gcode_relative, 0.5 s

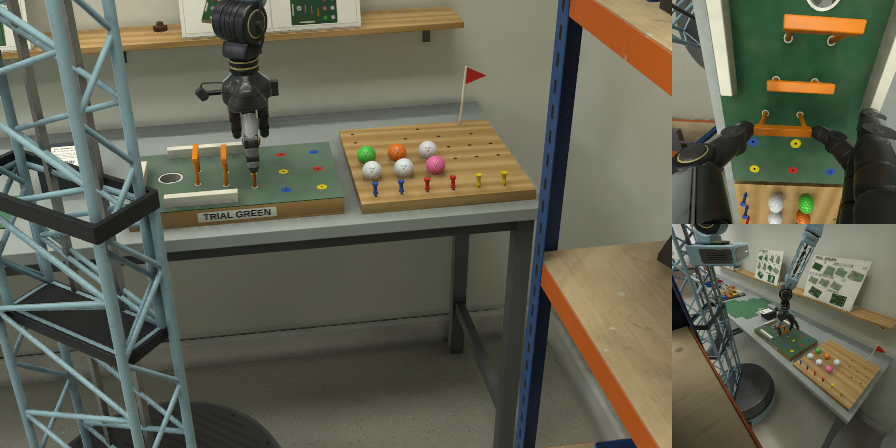R 409 5 84, 1 0 -100, 78 63 0, 77, tips 0 -53 176, 30 105 172, 0 47 178, -30 102 174. Base. Camera -860 -1033 832, 73 48 -50, 53 -85 -3

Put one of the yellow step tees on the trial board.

G91 G1 X20.6 Y-38.5 Z22.6 A0.0 B0.0 C0.0 S94.7
M100 (thumb) 0.0 -7.9 0.1
M100 (index) 0.0 15.5 -12.6
M100 (middle) 0.0 10.4 0.0
M100 (ring) 0.0 17.2 -11.6
